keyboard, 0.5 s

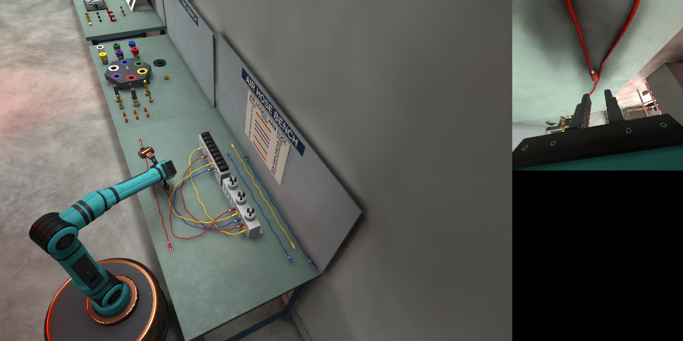R -443 1391 1076, -50 74 45, -67 0 -74, 26. Base. Camera 1450, 7 77 63, 100 -9 0

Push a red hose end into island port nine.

> d1 f14 e1 x5
